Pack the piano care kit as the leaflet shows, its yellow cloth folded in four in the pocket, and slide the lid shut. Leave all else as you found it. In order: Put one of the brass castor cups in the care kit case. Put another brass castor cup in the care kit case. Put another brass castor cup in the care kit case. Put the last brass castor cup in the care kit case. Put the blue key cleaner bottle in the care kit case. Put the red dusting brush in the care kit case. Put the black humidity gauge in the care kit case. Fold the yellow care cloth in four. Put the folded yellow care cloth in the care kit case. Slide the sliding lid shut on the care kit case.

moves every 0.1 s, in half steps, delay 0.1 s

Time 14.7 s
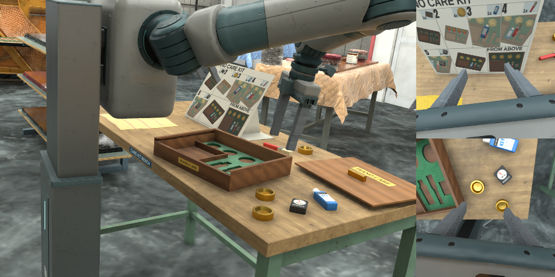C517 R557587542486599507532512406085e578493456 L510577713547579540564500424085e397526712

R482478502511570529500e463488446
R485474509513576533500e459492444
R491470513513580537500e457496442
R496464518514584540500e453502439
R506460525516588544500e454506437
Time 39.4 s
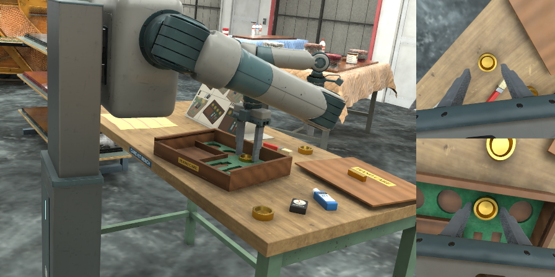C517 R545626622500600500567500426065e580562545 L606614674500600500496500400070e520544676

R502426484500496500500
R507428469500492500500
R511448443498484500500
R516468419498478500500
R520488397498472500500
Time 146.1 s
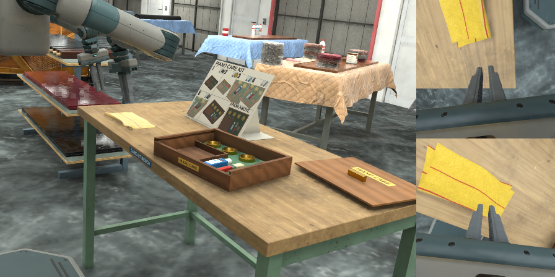C517 R429610726521598497577482438014e465542659 L388609771519597512418522448013e305522804

R502490516506526517500e503504494 L488486517493500513500e506478503
R502490516507526515500 L488486517493500513500
R500488516505526515500 L488486517493500513500
R500488516505526515500 L488486517493498513500
R500488516505524513500 L491488515493500511500
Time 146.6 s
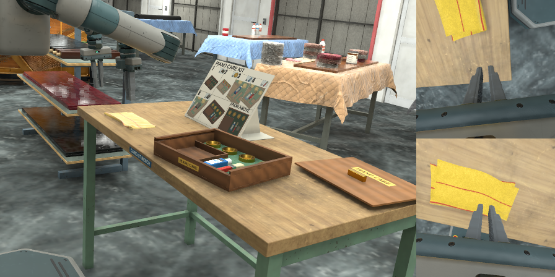C517 R429609730509600498565492424014e465543658 L385606775509599506416510447013e305518805

R501490514505520513500 L493490513493500511500
R499492510503516510500 L493490509495500510500
R499494506501512506500 L493492507
R500496502502508504500 L496494502500500504500
hold
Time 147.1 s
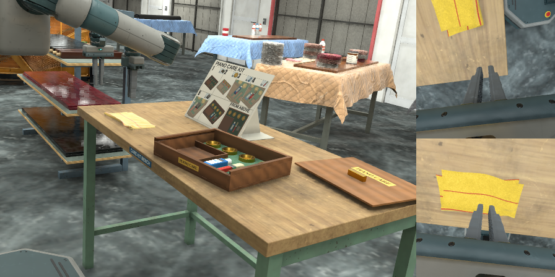C517 R429607734501600499553499415014e465544657 L384605779501600501416501446013e306516805

L498496498
hold
hold
hold
R498508500500500500537
R498518504500498500500
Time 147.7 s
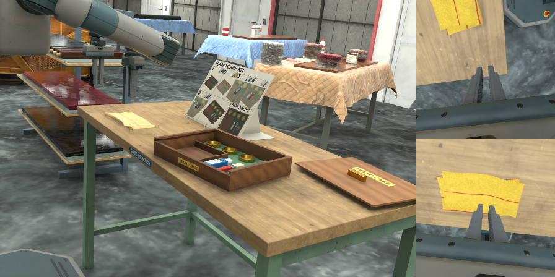C517 R429607734500600500552500414014e465545657 L383604779500600501416501446013e306516805

R497532508500496500500
R497540512
R497550512500494498500
R497554512
R495558512502494498500
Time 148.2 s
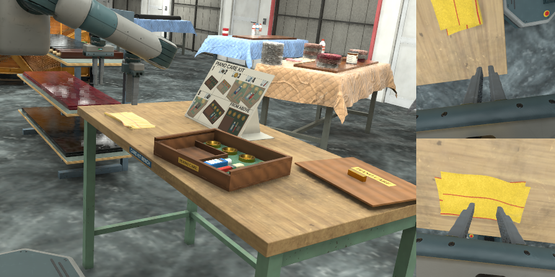C517 R429615736500600499554499416051e463548658 L383604779500600501416501446013e306516805

R497558510
R497556506
R498552502e485520505
R498542500
R500532500
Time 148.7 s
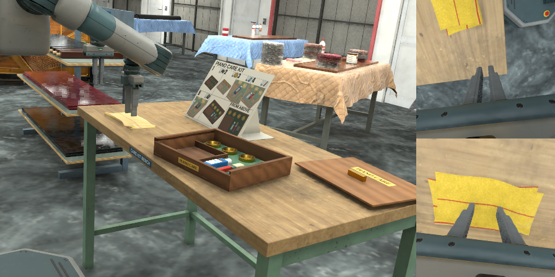C517 R428628738500600500556500417051e459554659 L383604779500600501416501446013e306516805

R500518498
hold
R500500498500500500500
hold
hold
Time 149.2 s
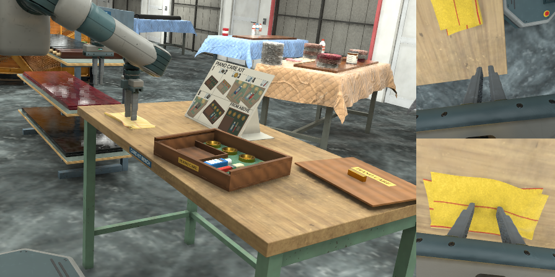C517 R428631739500600500556500417051e458555659 L383604779500600501416501446013e306516805

hold
R498500496
R498504496
R498506496
R500506498
R500506498
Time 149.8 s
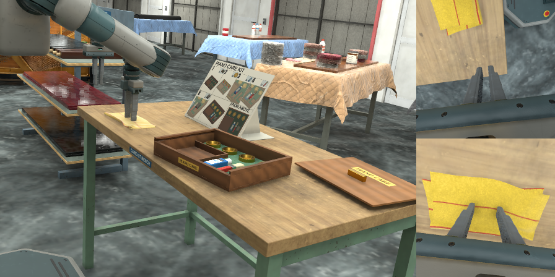C517 R428632739500600500556500417051e457556659 L383604779500600501416501446013e306516805

R500506498
R498508498
R498508498
hold
hold
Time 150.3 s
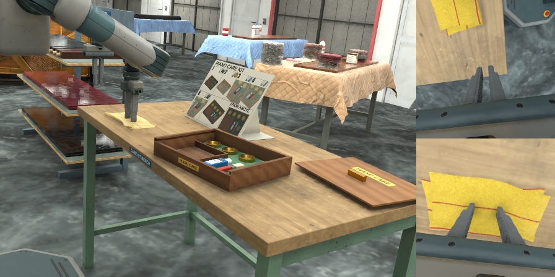C517 R428633739500600500556500417051e457556659 L383604779500600501416501446013e306516805

R500508496500500500497
hold
R500506496500500500497
hold
R500504496500500500497
